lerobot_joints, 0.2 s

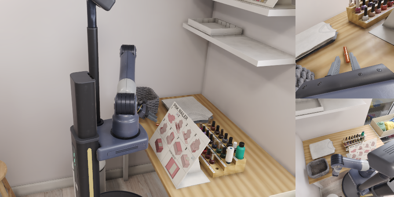R joints -65 66 105 -80 59 -11, 371 225 51, 74 -41 -53, -48 -88 0, 31. Torso joints 534. Base. Camera -482 -1271 1034, 42 80 -44, 89 -45 4
{"j1.pos": -65.2, "j2.pos": 65.8, "j3.pos": 104.5, "j4.pos": -80.3, "j5.pos": 59.1, "j6.pos": -11.4, "grip.pos": 28, "t1.pos": 534.3, "forward.pos": 0.0, "left.pos": 0.0, "turn_left.pos": 0.0}

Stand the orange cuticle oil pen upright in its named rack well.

{"j1.pos": -64.7, "j2.pos": 66.4, "j3.pos": 104.4, "j4.pos": -81.1, "j5.pos": 58.5, "j6.pos": -10.8, "grip.pos": 28, "t1.pos": 534.3, "forward.pos": 0.1, "left.pos": 0.0, "turn_left.pos": 0.0}
